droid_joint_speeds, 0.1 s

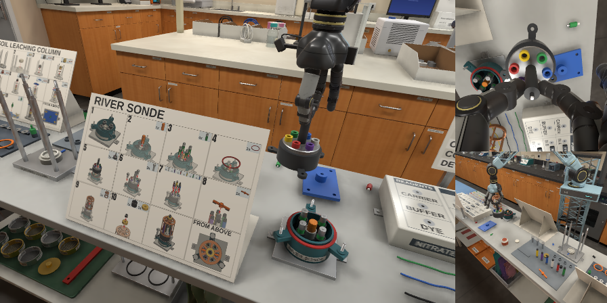R joints 45 43 -1 85 2 51 -21, 591 -550 254, 1 -1 -100, 89 -45 2, 14, tips 0 -19 175, 30 96 176, 0 18 178, -30 95 176. Torso joints 605. Base. Camera 3 -413 480, 86 6 -51, 11 -99 6

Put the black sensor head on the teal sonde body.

[-0.03, 0.01, -0.17, 0.00, 0.13, 0.00, 0.46, 1.00, 0.000, 0.000, 0.000, 0.000, 0.000, 0.000, 0.000, 0.000, 0.000, 0.000, 0.000, 0.000, 0.000, 0.000, 0.000, 0.00]
